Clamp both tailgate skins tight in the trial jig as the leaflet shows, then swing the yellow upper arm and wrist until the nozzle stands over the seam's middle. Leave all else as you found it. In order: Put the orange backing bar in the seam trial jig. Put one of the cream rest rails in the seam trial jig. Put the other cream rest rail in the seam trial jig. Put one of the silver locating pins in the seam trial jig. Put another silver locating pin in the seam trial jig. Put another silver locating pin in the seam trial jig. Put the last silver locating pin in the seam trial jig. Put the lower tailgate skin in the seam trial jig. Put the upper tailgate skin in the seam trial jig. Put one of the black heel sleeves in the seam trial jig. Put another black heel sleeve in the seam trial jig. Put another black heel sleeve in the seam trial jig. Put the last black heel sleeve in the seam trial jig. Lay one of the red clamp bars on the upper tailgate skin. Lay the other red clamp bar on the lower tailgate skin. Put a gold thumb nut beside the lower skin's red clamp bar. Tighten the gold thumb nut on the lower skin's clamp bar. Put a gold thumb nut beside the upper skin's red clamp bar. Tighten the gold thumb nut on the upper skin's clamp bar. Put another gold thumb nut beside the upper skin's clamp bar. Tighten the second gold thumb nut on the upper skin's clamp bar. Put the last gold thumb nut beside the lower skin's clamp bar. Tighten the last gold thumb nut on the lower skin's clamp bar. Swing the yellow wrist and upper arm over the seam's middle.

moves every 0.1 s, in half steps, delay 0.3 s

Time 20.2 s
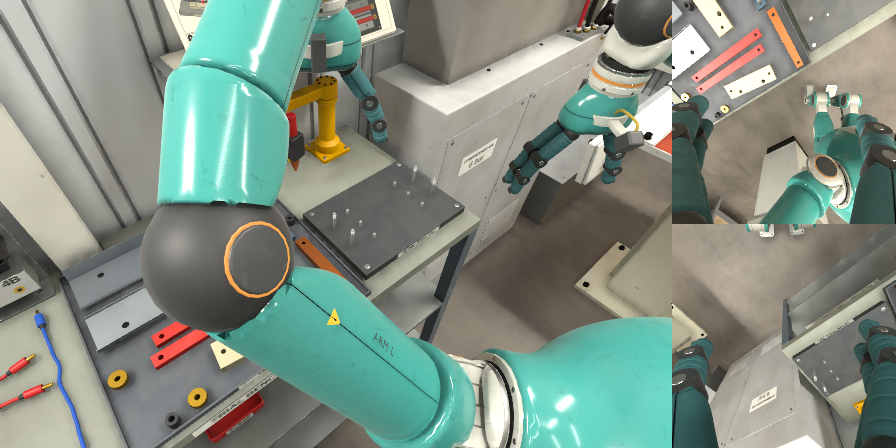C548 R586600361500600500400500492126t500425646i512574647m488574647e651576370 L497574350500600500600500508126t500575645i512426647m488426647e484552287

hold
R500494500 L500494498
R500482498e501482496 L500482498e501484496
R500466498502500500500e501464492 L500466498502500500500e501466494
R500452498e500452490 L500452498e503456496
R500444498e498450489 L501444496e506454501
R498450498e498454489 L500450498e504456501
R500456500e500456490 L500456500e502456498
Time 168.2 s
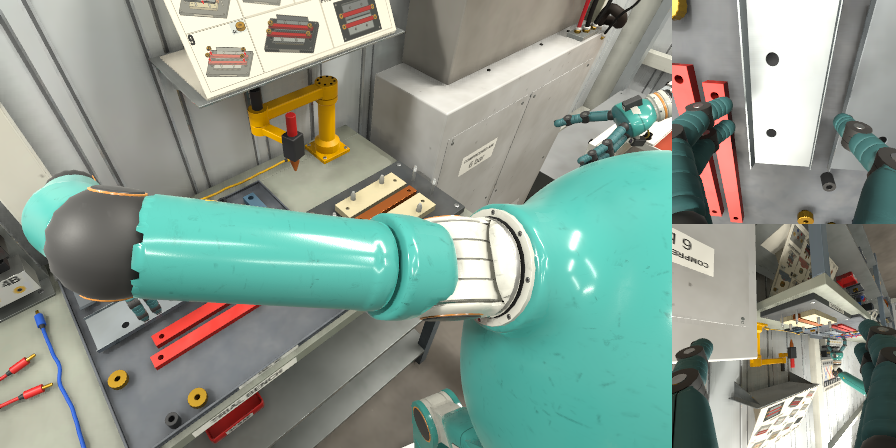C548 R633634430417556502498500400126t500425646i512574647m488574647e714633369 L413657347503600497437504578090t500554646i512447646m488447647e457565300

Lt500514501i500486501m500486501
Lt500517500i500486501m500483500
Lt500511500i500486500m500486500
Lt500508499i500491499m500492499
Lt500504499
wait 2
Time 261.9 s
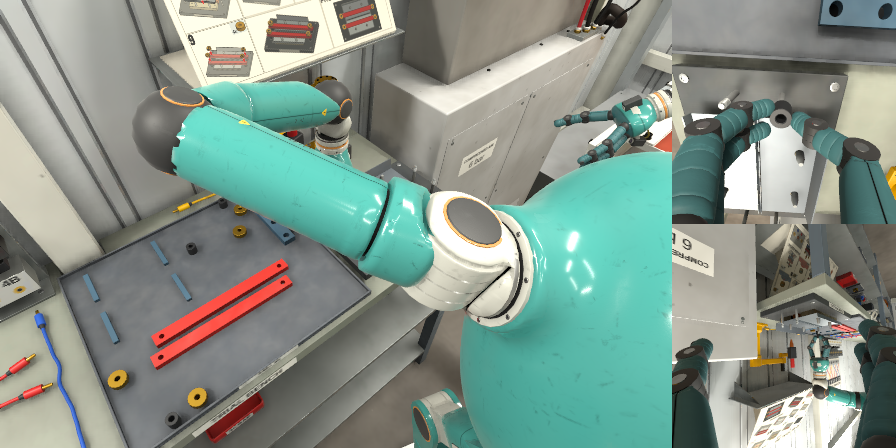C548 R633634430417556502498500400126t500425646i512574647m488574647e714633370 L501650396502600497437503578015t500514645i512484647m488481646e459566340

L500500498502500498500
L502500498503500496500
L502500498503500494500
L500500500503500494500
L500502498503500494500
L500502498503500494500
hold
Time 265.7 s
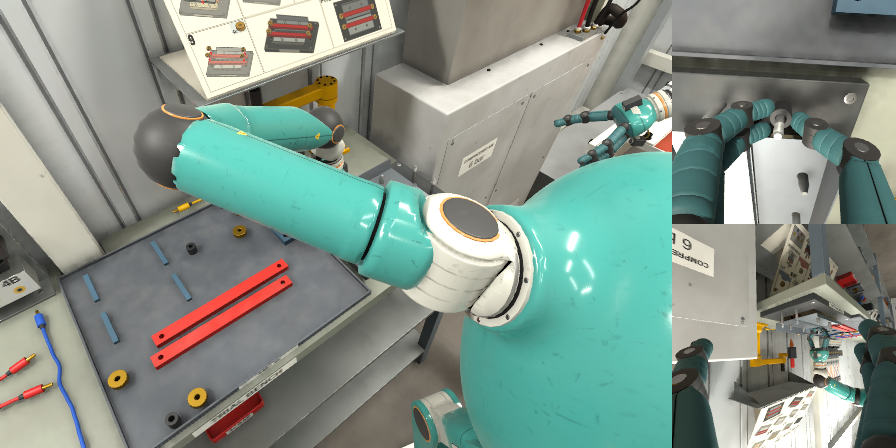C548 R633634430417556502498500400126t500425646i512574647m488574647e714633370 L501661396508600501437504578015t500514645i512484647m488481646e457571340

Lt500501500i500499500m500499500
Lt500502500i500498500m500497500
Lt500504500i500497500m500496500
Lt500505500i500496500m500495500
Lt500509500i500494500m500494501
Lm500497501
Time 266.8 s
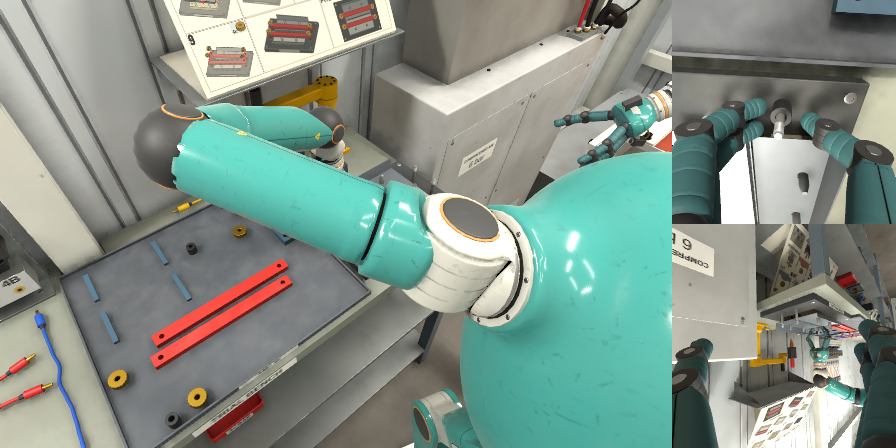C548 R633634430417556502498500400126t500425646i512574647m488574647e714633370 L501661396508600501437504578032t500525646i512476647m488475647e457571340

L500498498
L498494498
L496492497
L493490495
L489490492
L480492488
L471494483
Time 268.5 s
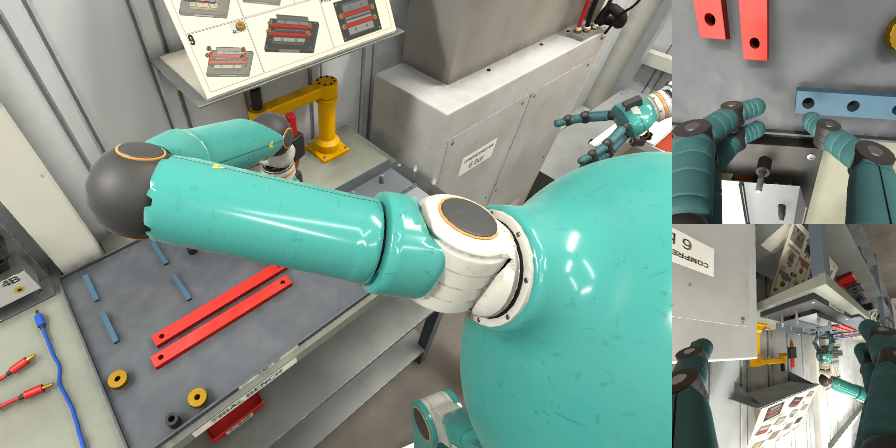C548 R633634430417556502498500400126t500425646i512574647m488574647e714633370 L476657384506600499437504578032t500525646i512476647m488475647e454569318

L438500481497500504500
L434502482
L433502486
L437502489498500502500
L440504496
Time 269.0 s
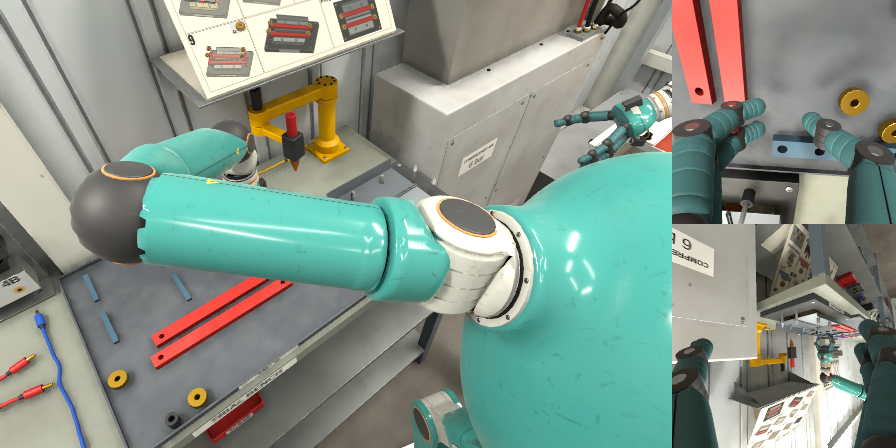C548 R633634430417556502498500400126t500425646i512574647m488574647e714633370 L459657379504600498437504578032t500525646i512476647m488475647e454569311

L445506501500500502500
L446506507e501498516
L448506509
L449502515
L449504513
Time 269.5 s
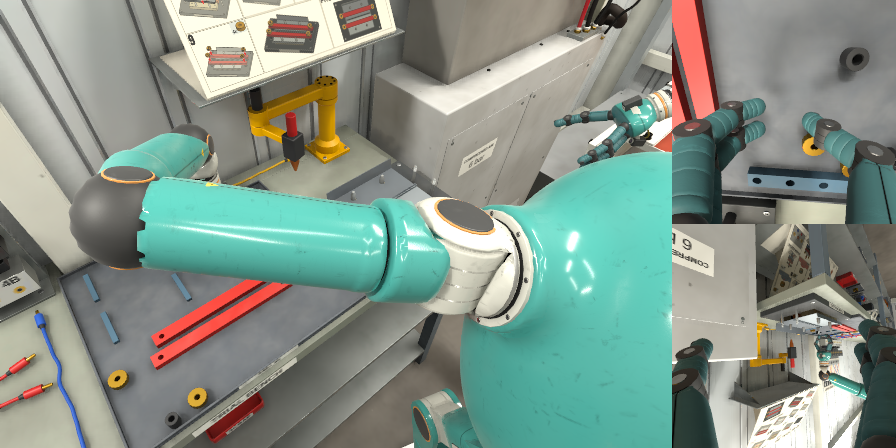C548 R633634430417556502498500400126t500425646i512574647m488574647e714633370 L441659378503600497437504578032t500525646i512476647m488475647e454569312

L451506512
L458506509
L468508507
L479508504
L487508504
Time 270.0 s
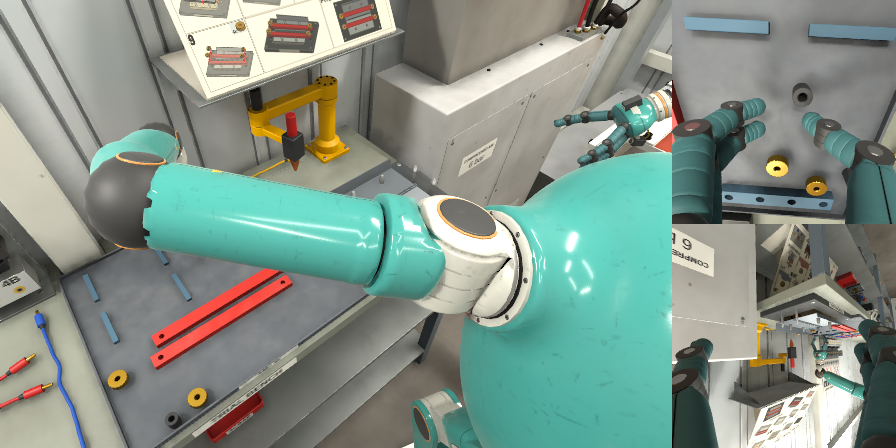C548 R633634430417556502498500400126t500425646i512574647m488574647e714633370 L429660380503600497437504578032t500525646i512476647m488475647e454571319

L493506503
L498504502
L500502500
hold
hold
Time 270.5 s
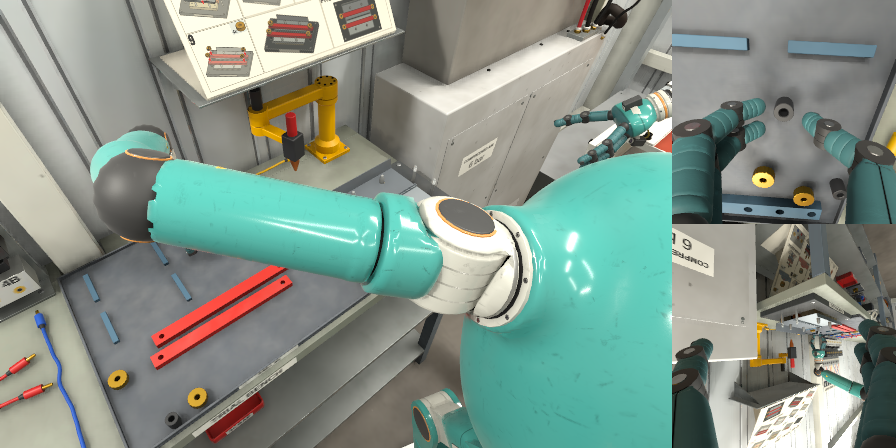C548 R633634430417556502498500400126t500425646i512574647m488574647e714633370 L426662381503600497437504578032t500525646i512476647m488475647e454573322

hold
L500504502
L500508502
L498510502
L498510500
L500510498
L500508498
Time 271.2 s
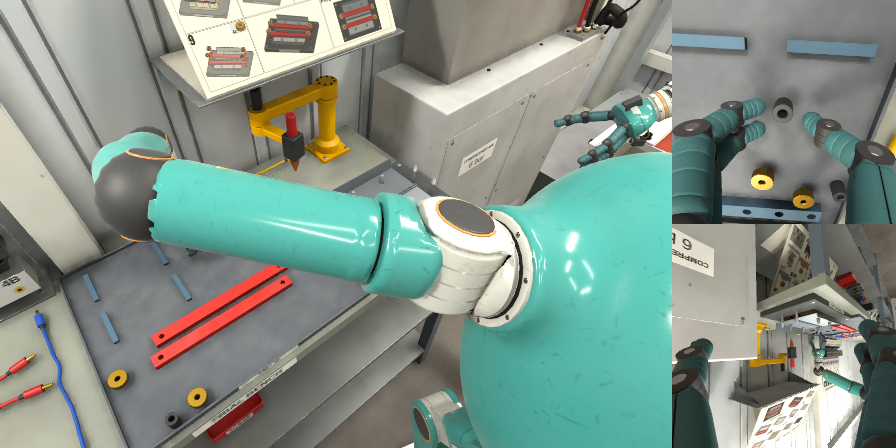C548 R633634430417556502498500400126t500425646i512574647m488574647e714633370 L425663382503600497437504578032t500525646i512476647m488475647e454573322

L498506500
L498506502
L500506500
L502506500
hold
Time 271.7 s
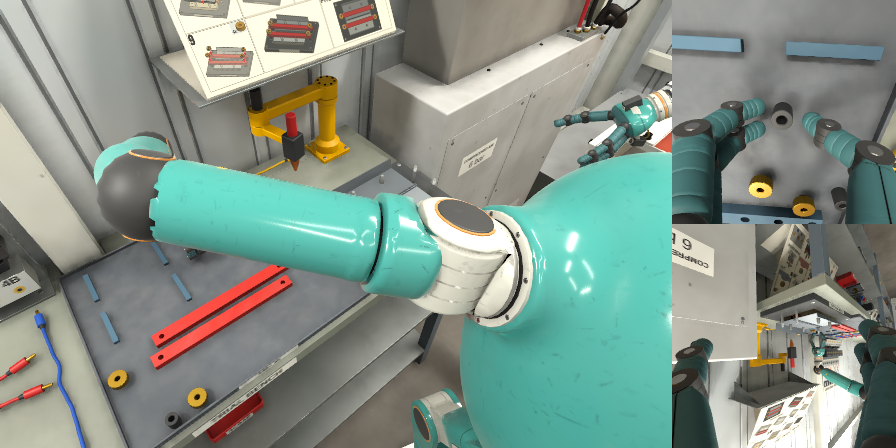C548 R633634430417556502498500400126t500425646i512574647m488574647e714633370 L425665381503600497437504578032t500525646i512476647m488475647e453574323

hold
hold
Lt500495500i500506500m500505500
hold
Lt500495500m500506500
Lt500495500i500506500m500506500
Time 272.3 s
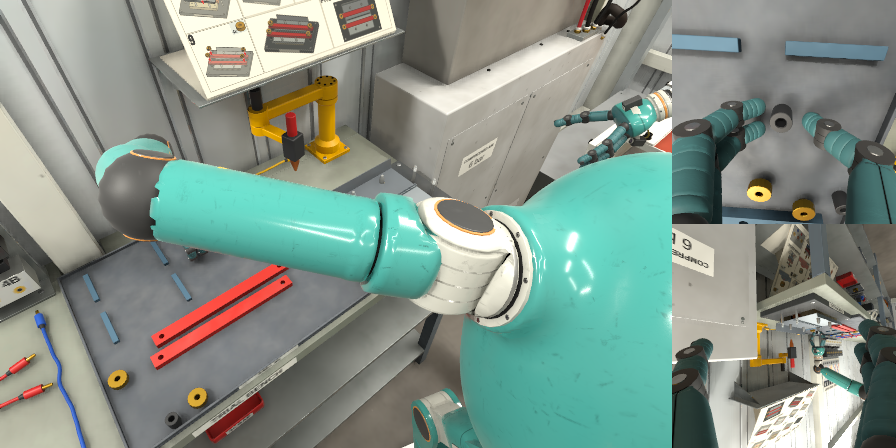C548 R633634430417556502498500400126t500425646i512574647m488574647e714633370 L425666381503600497437504578031t500525646i512476647m488476647e453574323

Lt500495500i500506500m500506500
Lt500495500i500506500m500506500
Lt500495500i500506500m500506500
Lt500499500i500501500m500506500
Lm500506499
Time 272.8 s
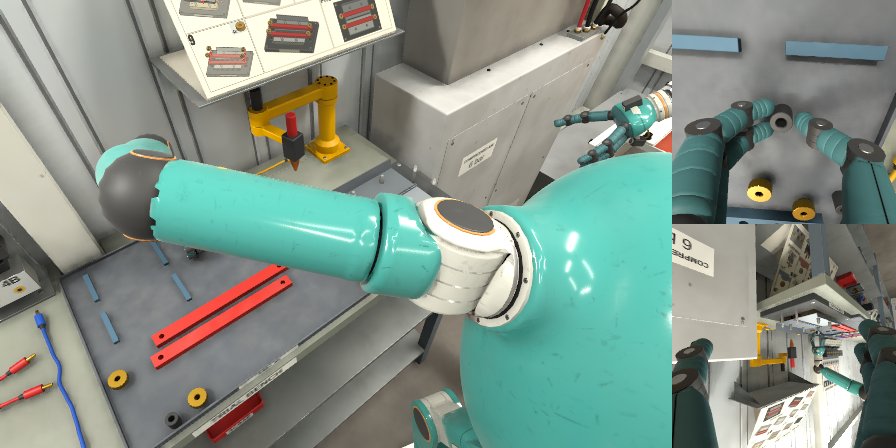C548 R633634430417556502498500400126t500425646i512574647m488574647e714633370 L425666381503600497437504578015t500517646i512485647m488485647e453574323

Lt500496498i500504498m500503498
Lt500491497i500508498m500504498
Lt500490496i500508497m500504498
hold
Lm500505498
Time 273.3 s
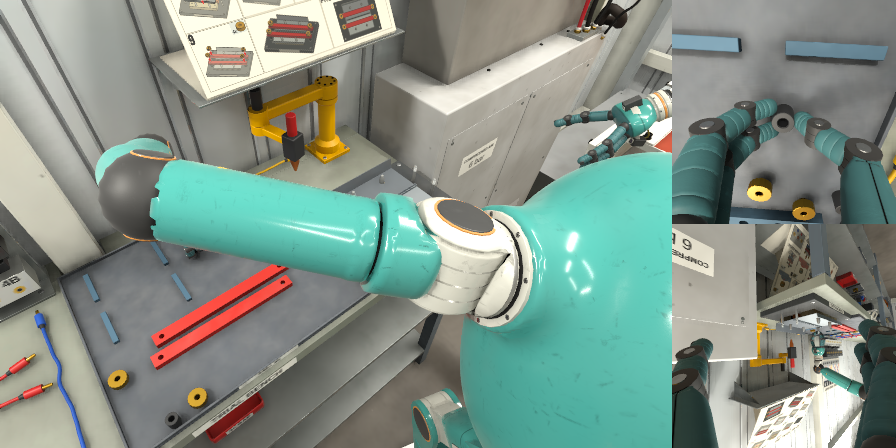C548 R633634430417556502498500400126t500425646i512574647m488574647e714633370 L425666381503600497437504578011t500515646i512487647m488488647e453574323

L500498500
L500496500
L500492500
L500490500t500491497m500506498
L502486498i500508497
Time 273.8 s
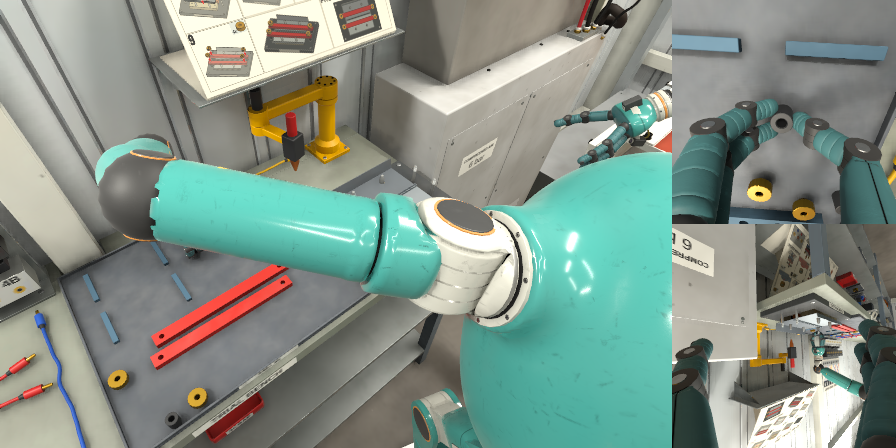C548 R633634430417556502498500400126t500425646i512574647m488574647e714633370 L425666381503600497437504578010t500515645i512487647m488488647e453574323

L505486497
L507486493
L510486490
L512484490t500490496m500507497
L516486491
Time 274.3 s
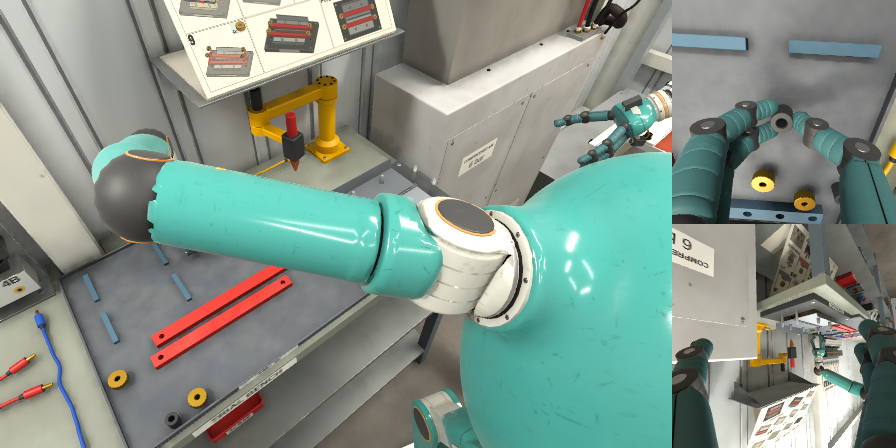C548 R633634430417556502498500400126t500425646i512574647m488574647e714633370 L426663381503600497437504578010t500515645i512487647m488488647e453573321

L520488487i500509497
L529488485
L537488486
L543490485
L549494484
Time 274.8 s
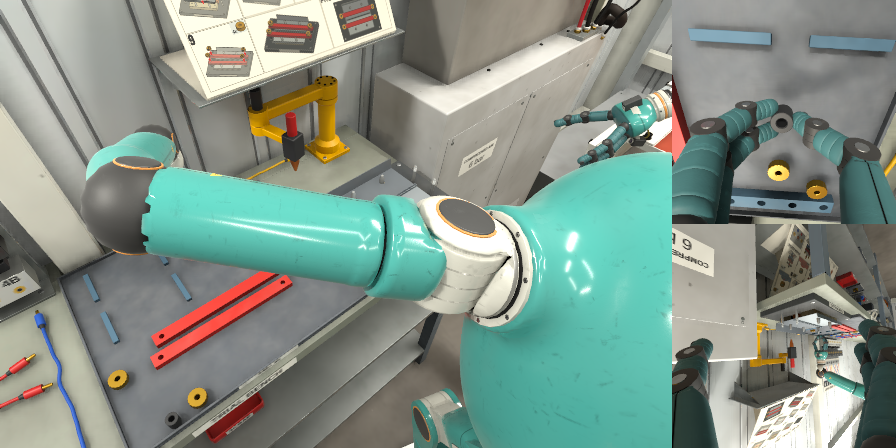C548 R633634430417556502498500400126t500425646i512574647m488574647e714633370 L432659377503600497437504578010t500515645i512487647m488488646e454570315

L554494483
L553494485
L555496487
L555496489
L554492495
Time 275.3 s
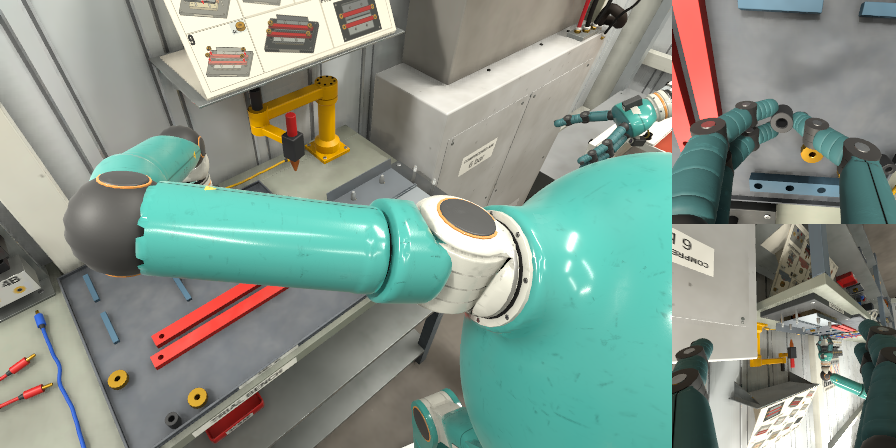C548 R633634430417556502498500400126t500425646i512574647m488574647e714633370 L445657373502600497437504578010t500515645i512487647m488488646e455569307

L552486503
L553484513
L555486520
L557486522
L556482526
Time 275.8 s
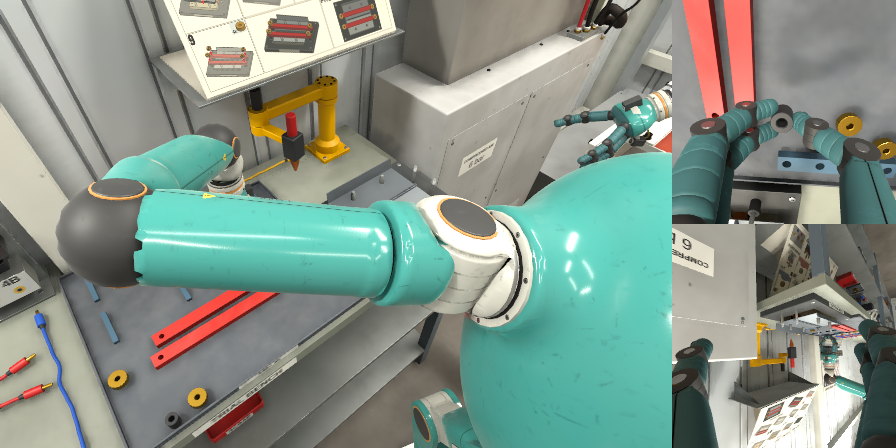C548 R633634430417556502498500400126t500425646i512574647m488574647e714633370 L460654373502600497437503578010t500515645i512487647m488489646e455568306

L557482524
L557484522e500492535
L555486520e502490537
L555490522
L554494526
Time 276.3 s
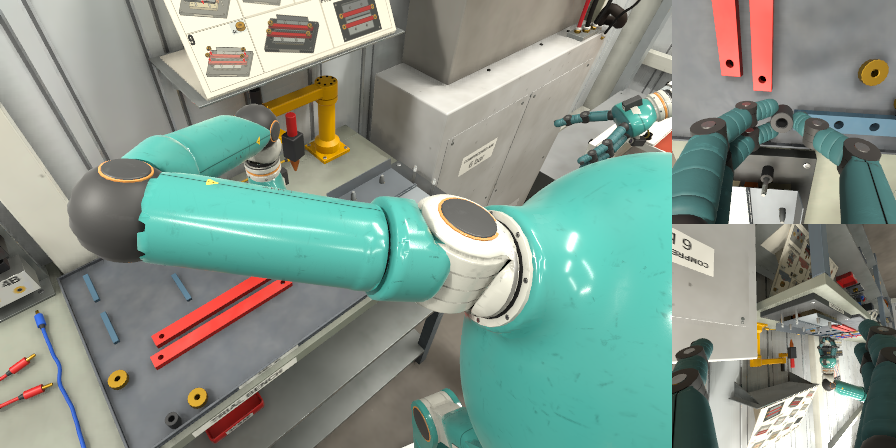C548 R633634430417556502498500400126t500425646i512574647m488574647e714633370 L475650380502600497437504578010t500515645i512487647m488489646e454567313

L553492532
L555494536
L556498540e513496565
L556502542e517494568
L556500540
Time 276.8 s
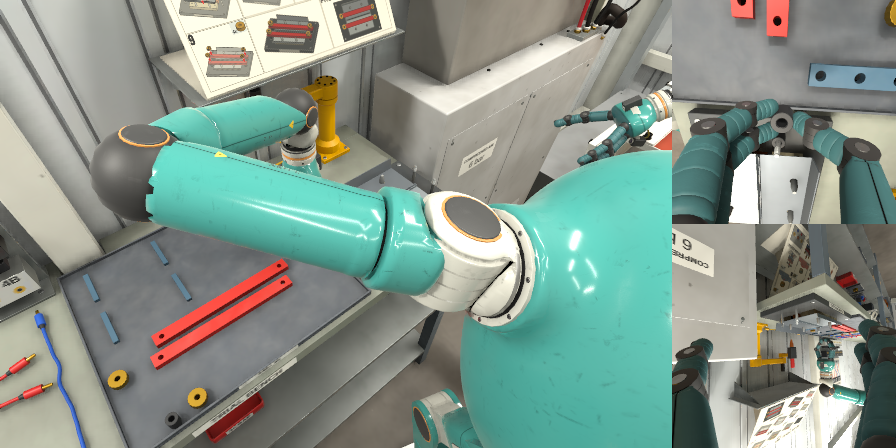C548 R633634430417556502498500400126t500425646i512574647m488574647e714633369 L492647389503600497437504578010t500515645i512487647m488489646e455567326

L558498539
L558498539
L558498541
L556498542
L554500542e534496561
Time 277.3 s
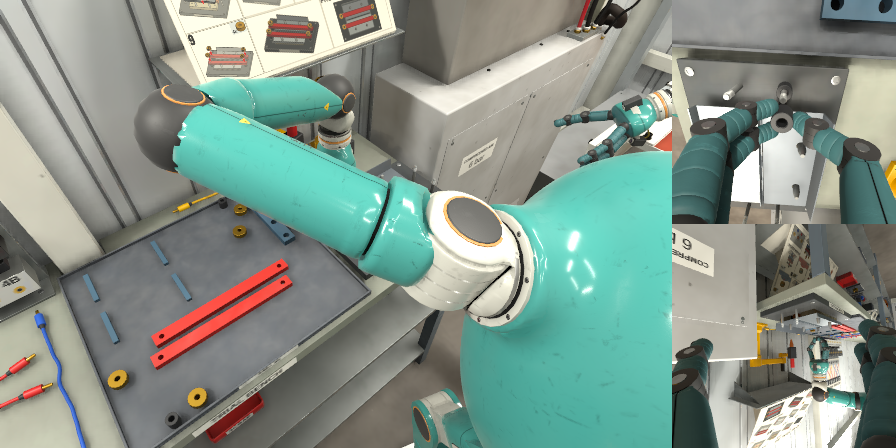C548 R633634430417556502498500400126t500425646i512574647m488574647e714633370 L508647400503600497437504578010t500515645i512487647m488489646e460566345

L550502539
L552502539
L554500542
L556500542
L558502542
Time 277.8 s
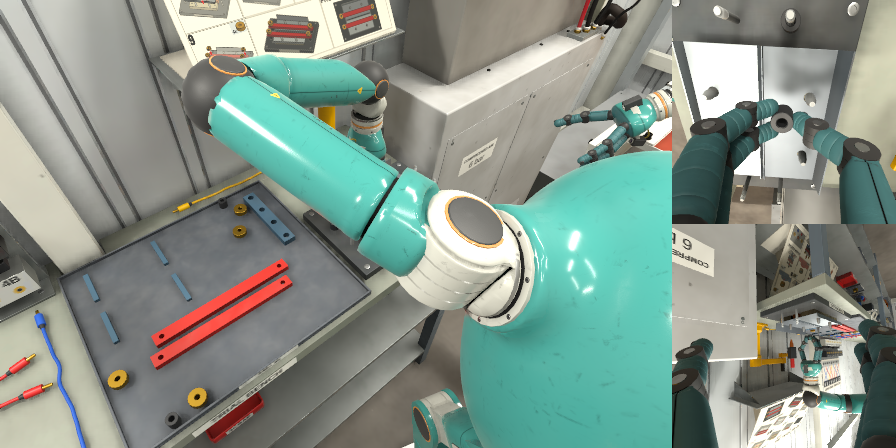C548 R633634430417556502498500400126t500425646i512574647m488574647e714633369 L521648411503600497437504578010t500515645i512487647m488489646e469567361

L558502542
L558498542
L554496540
L548498539e548500537
L539502533
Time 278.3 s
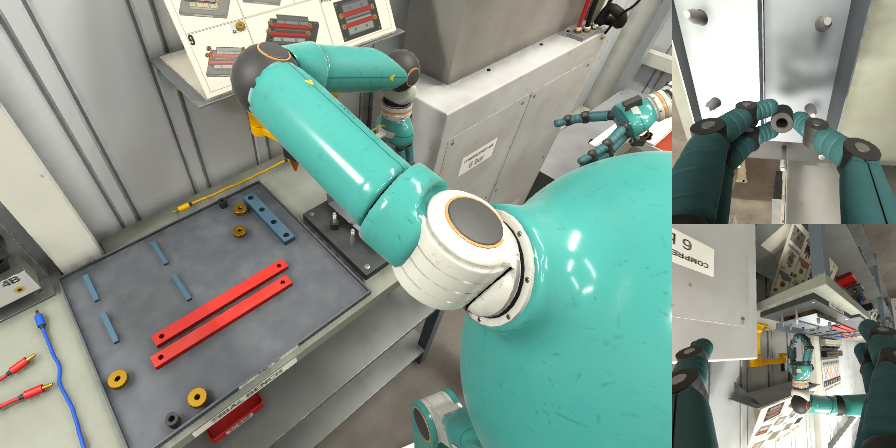C548 R633634430417556502498500400126t500425646i512574647m488574647e714633369 L536648422503600497437504578010t500515645i512487647m488489646e482569375

L532502528
L525502523
L518502515
L514502511
L514504511
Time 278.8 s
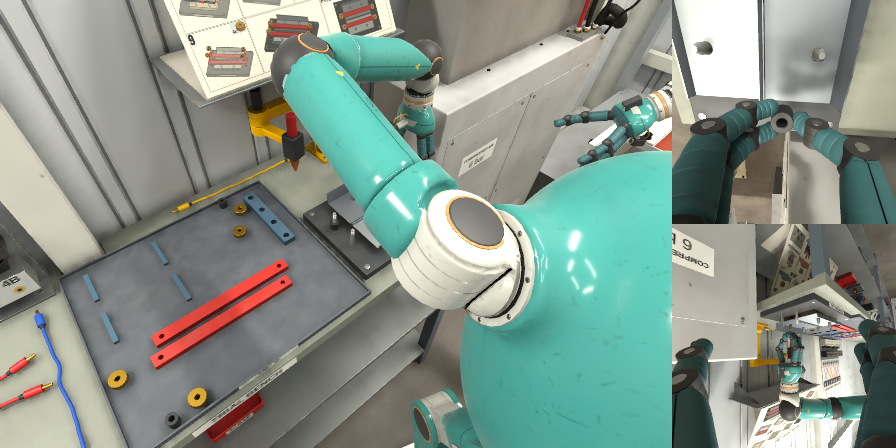C548 R633634430417556502498500400126t500425646i512574647m488574647e714633369 L547648432503600497437504578010t500515645i512487647m488489646e492570383

L511504508
L507504505
L505504505
L503504505
hold
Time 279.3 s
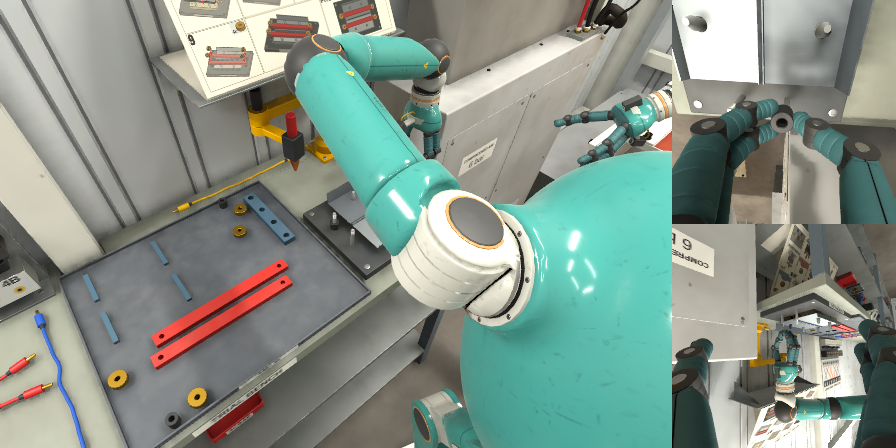C548 R633634430417556502498500400126t500425646i512574647m488574647e714633369 L549649434503600497437504578010t500515645i512487647m488489646e495571385

L500502500
hold
hold
hold
L500502500
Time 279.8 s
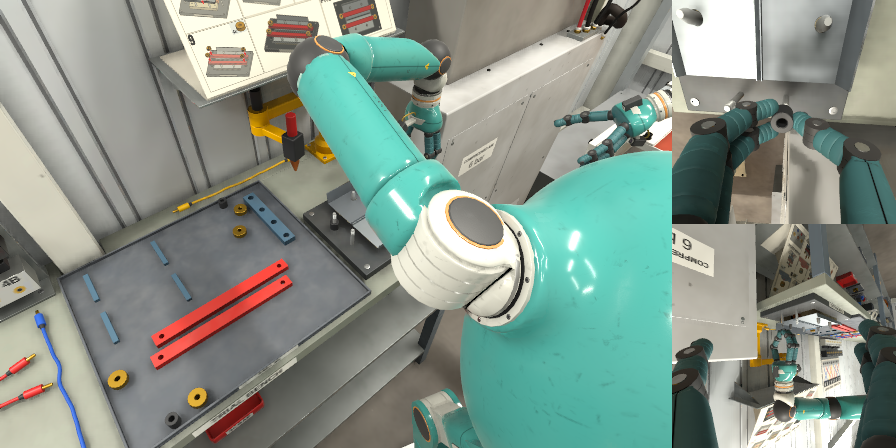C548 R633634430417556502498500400126t500425646i512574647m488574647e714633369 L550650434503600497437504578010t500515645i512487647m488489646e496572386

L500504502
hold
L502502502
L502502502
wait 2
L500502502
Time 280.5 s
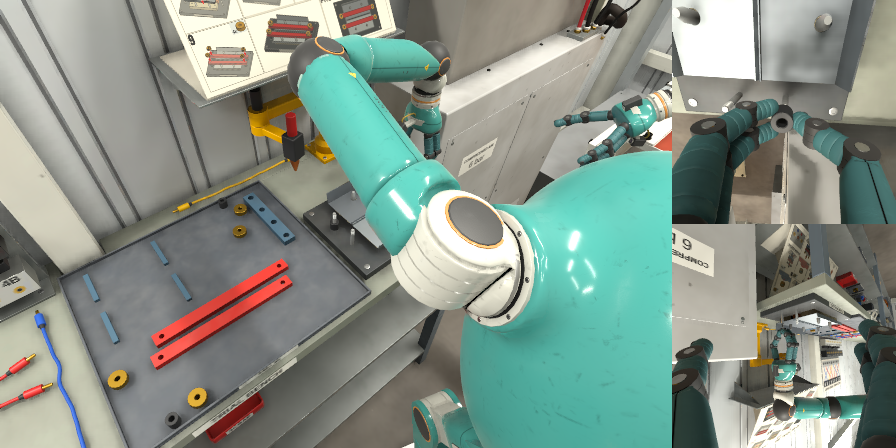C548 R633634430417556502498500400126t500425646i512574647m488574647e714633369 L550650435503600497437504578010t500515645i512487647m488489646e496572386

L502506502
L502508500
L500506500
L500504500
L500504500
L500506500
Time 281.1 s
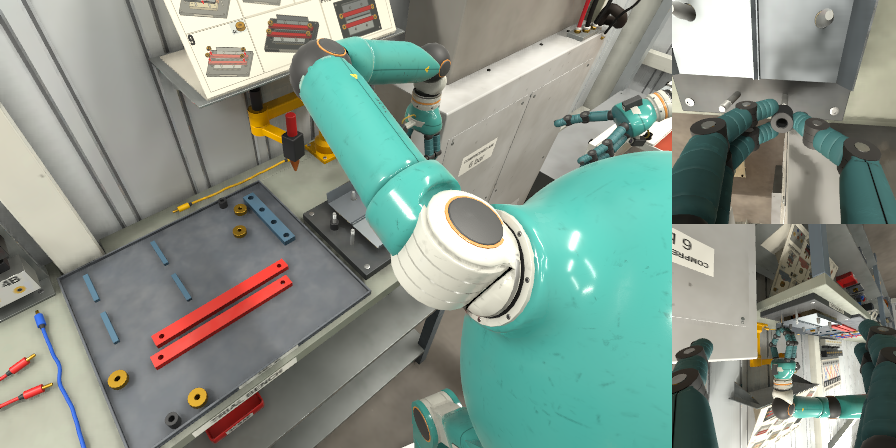C548 R633634430417556502498500400126t500425646i512574647m488574647e714633369 L550652435503600497437504578010t500515645i512487647m488489646e497573386

L500506500
L500506500
L500506500m500505498
hold
hold
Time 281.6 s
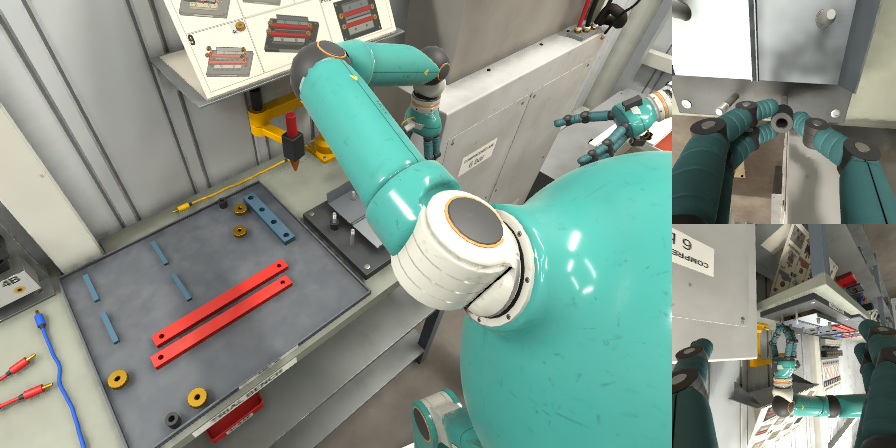C548 R633634430417556502498500400126t500425646i512574647m488574647e714633369 L550653435503600497437504578010t500515645i512487647m488489646e497574387

hold
L500506498t500489496m500506498
L500510498
L500514498i500509496
L500514500t500489495i500510496
L500514500
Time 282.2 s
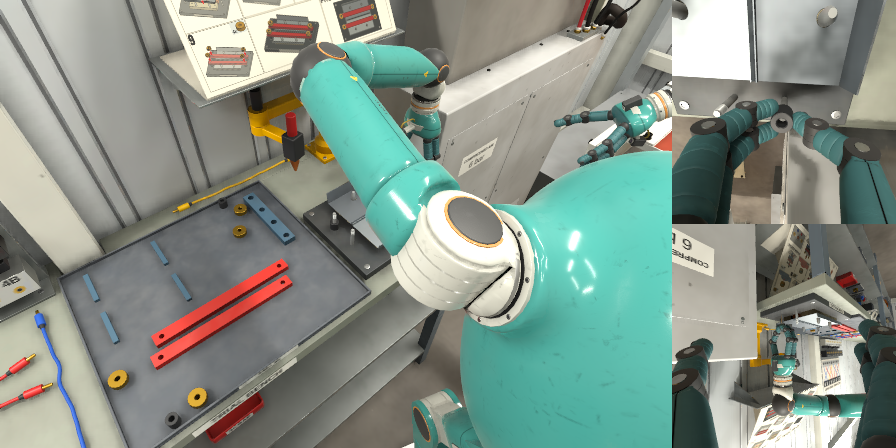C548 R633634430417556502498500400126t500425646i512574647m488574647e714633369 L550655435503600497437504578010t500515645i512487647m488488646e497575387

L500514502
L500514502
L500514500
L502514498
L502514498
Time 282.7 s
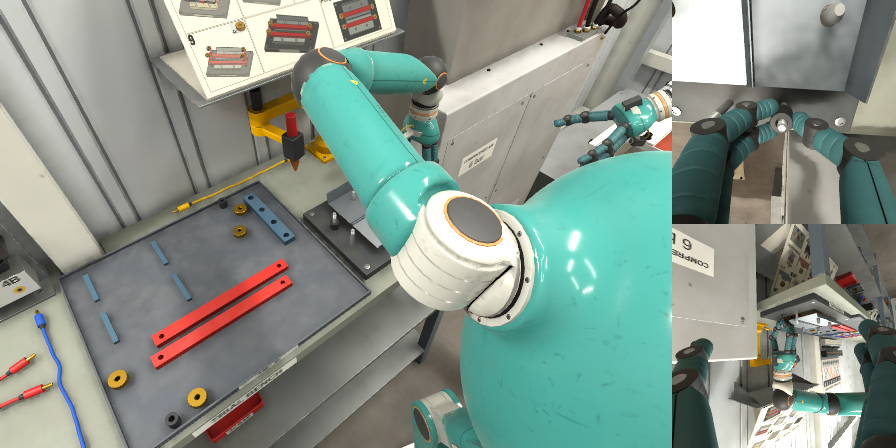C548 R633634430417556502498500400126t500425646i512574647m488574647e714633369 L550659435503600497437504578009t500514645i512487647m488488647e497577387

hold
hold
L500500500
hold
Lt500492497i500507497m500505498
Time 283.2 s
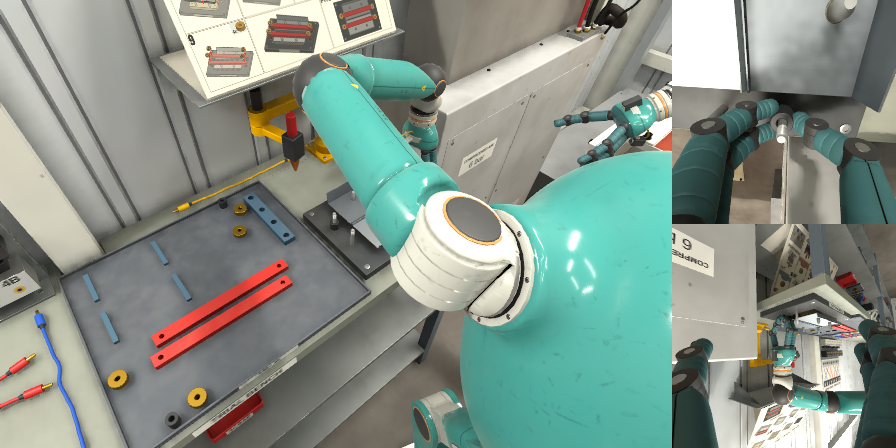C548 R633634430417556502498500400126t500425646i512574647m488574647e714633369 L550662435503600497437504578009t500514645i512487647m488488646e497579387

Lt500497499i500502499m500502499
Lt500501500i500499500m500499500
Lt500502500i500498500m500498500
Lt500503500i500497500m500496500
Lt500504500i500496500m500496500
Lt500509500i500490500m500489500
Lt500507500i500492500m500491500
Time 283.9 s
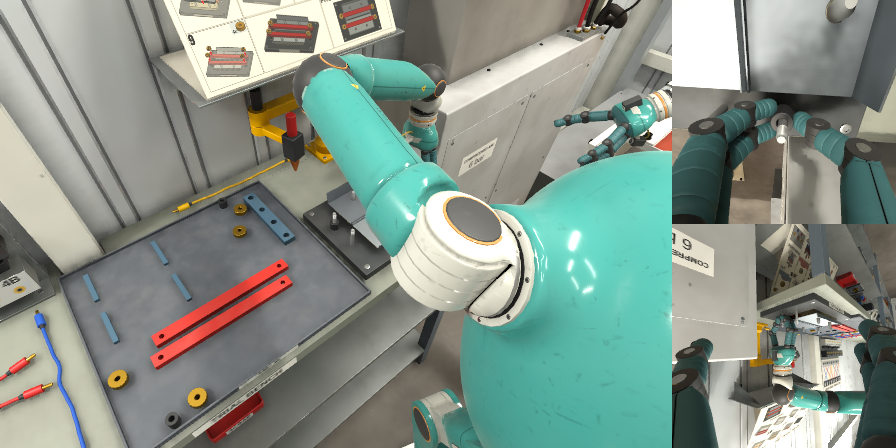C548 R633634430417556502498500400126t500425646i512574647m488574647e714633369 L550662435503600497437504578014t500517646i512485647m488487647e497579387

hold
hold
hold
hold
L500498500
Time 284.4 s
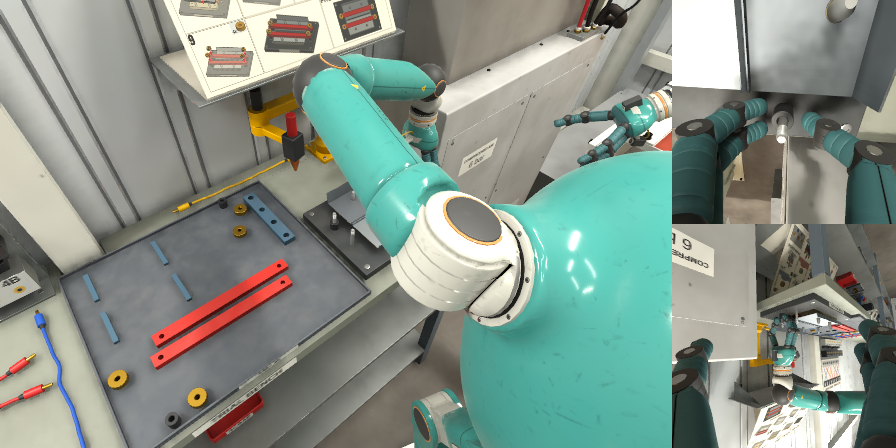C548 R633634430417556502498500400126t500425646i512574647m488574647e714633369 L550662435503600497437504578032t500525646i512476647m488476647e497579387

L500494500
L500486500
L500480500
L502476500
L502472500
L498470498
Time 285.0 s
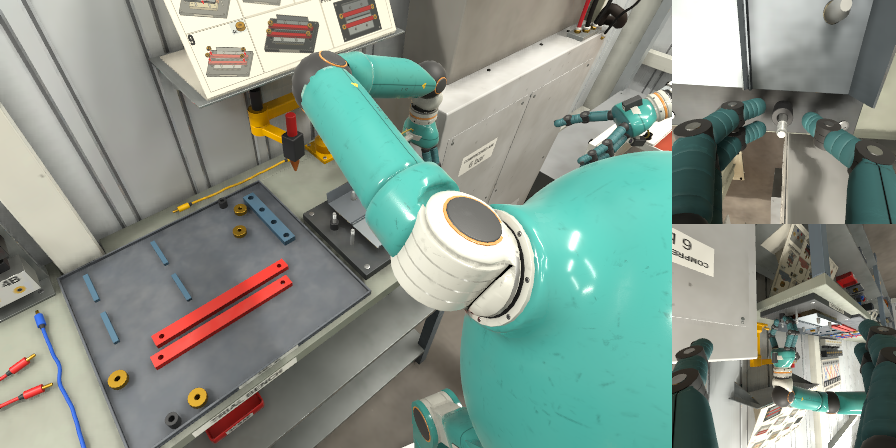C548 R633634430417556502498500400126t500425646i512574647m488574647e714633369 L550659435503600497437504578032t500525646i512476647m488476647e497577387

L491472494502498500500
L482476489502494500500
L475480481504492501500
L468482476506488501500
L460484471506484501500
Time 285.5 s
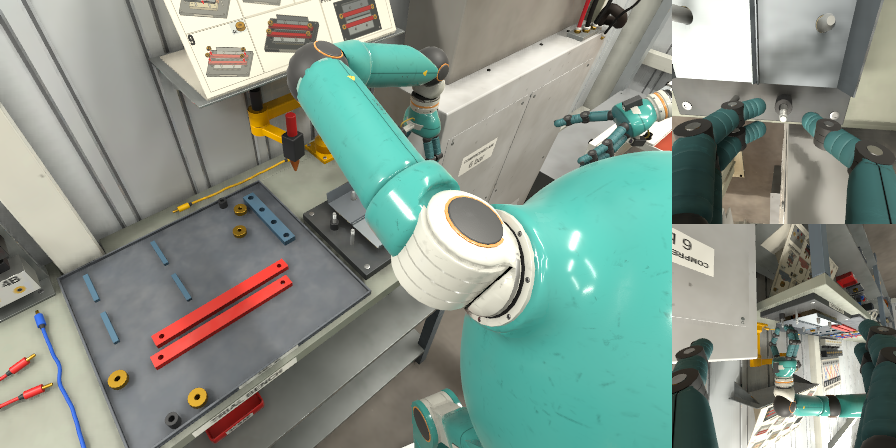C548 R633634430417556502498500400126t500425646i512574647m488574647e714633369 L548651433503600499435503576032t500525646i512476647m488476647e494573385

L451490467504480501500e456476464
L445496466504476501500
L444498462502474500500
L442498458502472500500
L439502453502470500500
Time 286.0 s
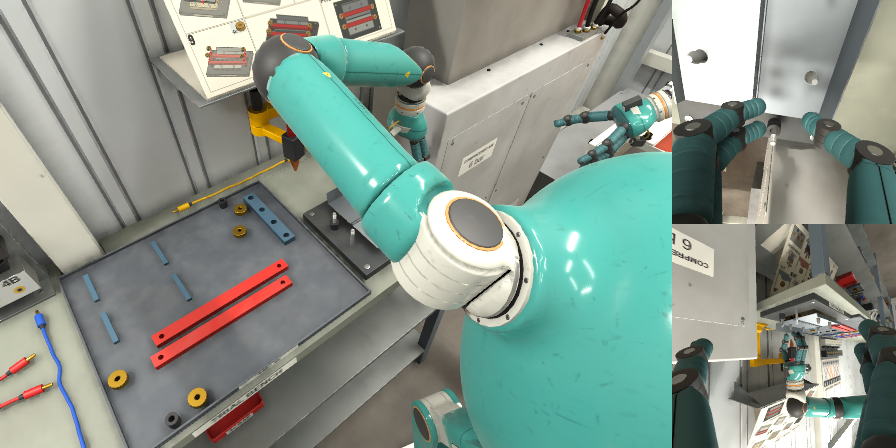C548 R633635430417556501498500400126t500425646i512574647m488574647e714634370 L537648425501600504424499565032t500525646i512476647m488476647e482567376

L438500451504470501500
L438500451504472501500
L440502451502472500500
L437502453502470500500e463492435
L437500455502470500500e467492433
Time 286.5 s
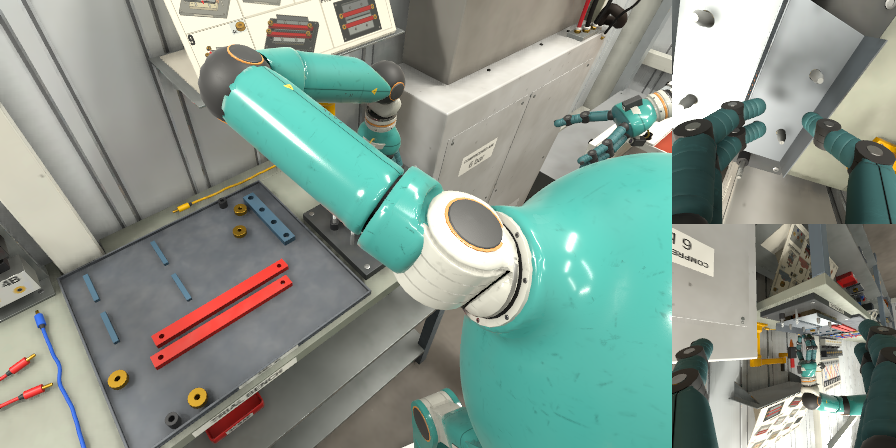C548 R633634430417556502498500400126t500425646i512574647m488574647e714633370 L519648411500600508408496540032t500525646i512476647m488476647e469565360

L437498453504472501500e468496427
L434500450504472503500
L437502453502470502500
L444506458502472500500
L446508462504474501500
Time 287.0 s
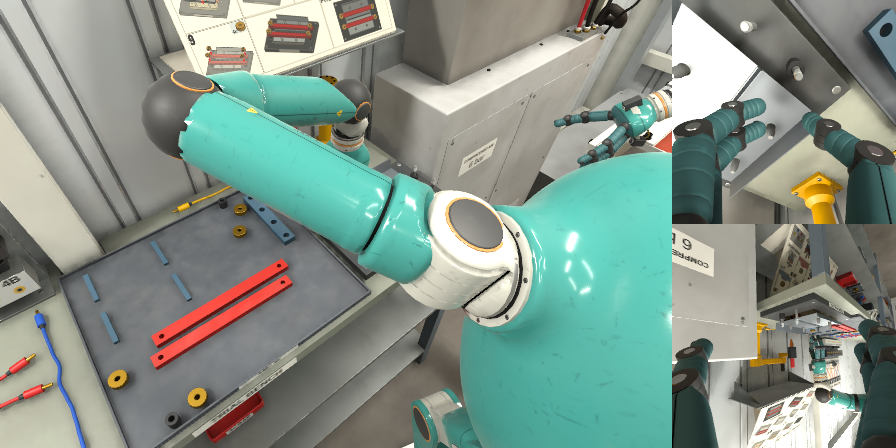C548 R633634430417556502498500400126t500425646i512574647m488574647e714633370 L503648399497599511401495515032t500525646i512476647m488476647e459564339

L445510464504476499500
L447512468504476499500
L450514473504476499500
L450516475504478499500
L450518475502478498500
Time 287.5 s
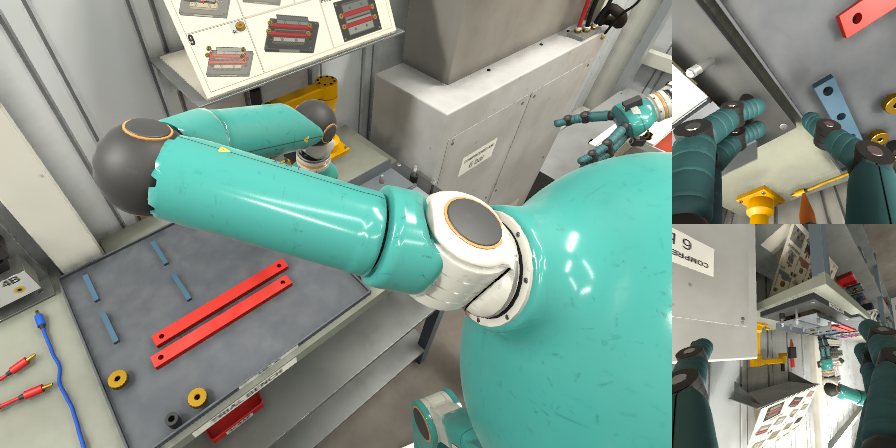C548 R633634430417556502498500400126t500425646i512574647m488574647e714633370 L488650389494599513401496490032t500525646i512476647m488476647e455566321

L450518475502480498500
L451516477504482499500
L456512484504488501500
L458510487502492500500
L459510491
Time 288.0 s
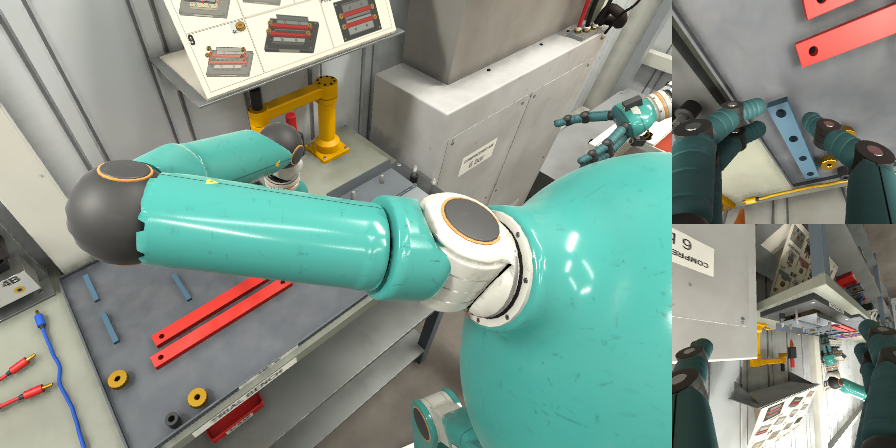C548 R633634430417556502498500400126t500425646i512574647m488574647e714633370 L474655382493599515404498471032t500525646i512476647m488476647e455568308

L461510493
L463508492
L465508490
L469506493
L472504495
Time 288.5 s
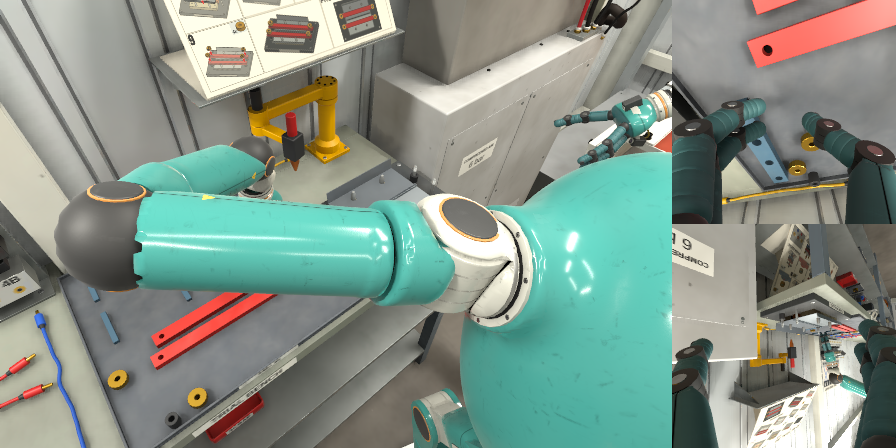C548 R633634430417556502498500400126t500425646i512574647m488574647e714633370 L462658379493598516405498467032t500525646i512476647m488476647e455568303

L480504497
L488506498
hold
hold
hold
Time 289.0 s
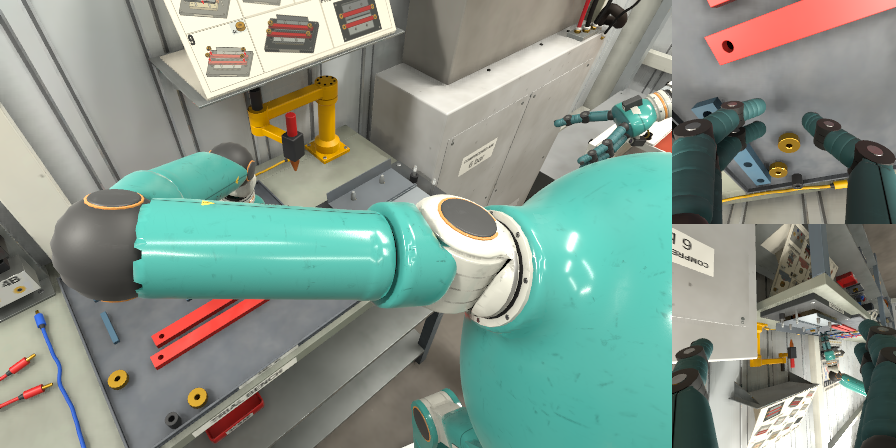C548 R633634430417556502498500400126t500425646i512574647m488574647e714633370 L456659378493598516405498468032t500525646i512476647m488476647e456568302

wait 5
L497500504
L492500509
L489502516
L488504524
L482504531
L480502533
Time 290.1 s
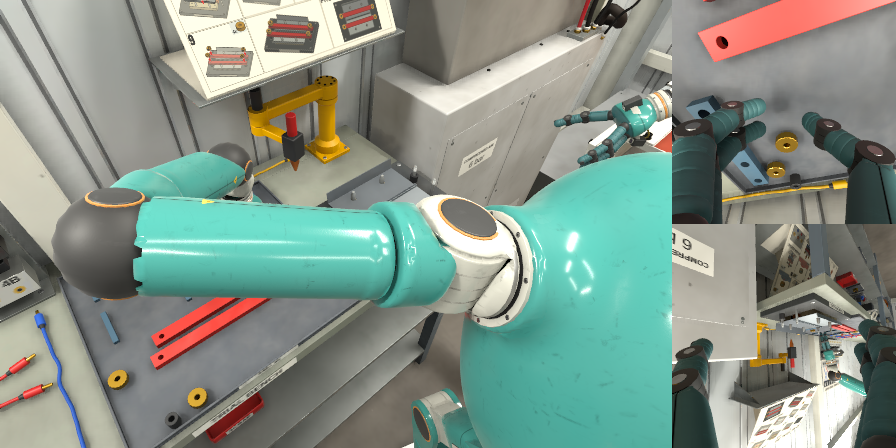C548 R633634430417556502498500400126t500425646i512574647m488574647e714633370 L455659380493598516405498468032t500525646i512476647m488476647e455568303

L480502533
L482502533e500498535
L482504531
L485502530
L487502518
